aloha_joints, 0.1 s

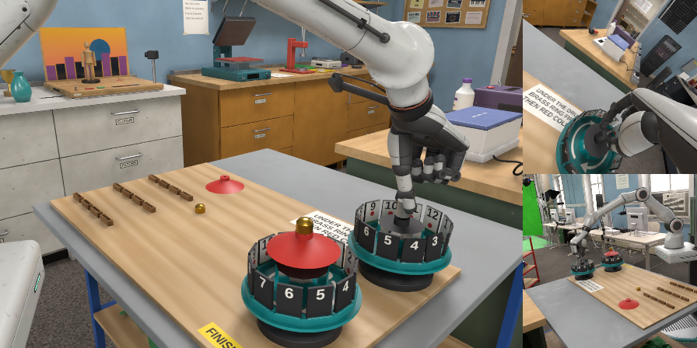R joints 0 38 76 15 41 -52, 809 79 165, -2 0 -100, 91 42 -2, 0, tips 5 54 176, 39 80 177, 10 63 99, -14 59 88, -31 58 79. Torso joints 518. Base. Camera 335 -515 465, 29 89 -34, 95 -31 2
[-0.004, 0.669, 1.325, 0.265, 0.713, -0.904, 0.00, 0.005, 0.054, 0.176, 0.039, 0.080, 0.177, 0.010, 0.063, 0.099, -0.014, 0.059, 0.088, -0.031, 0.058, 0.079, 0.518, 0.000, 0.000, 0.000]

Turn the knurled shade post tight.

[-0.004, 0.668, 1.325, 0.265, 0.713, -0.904, 0.00, 0.014, 0.059, 0.176, 0.034, 0.072, 0.175, 0.010, 0.063, 0.098, -0.014, 0.059, 0.088, -0.030, 0.058, 0.079, 0.518, 0.000, 0.000, 0.000]
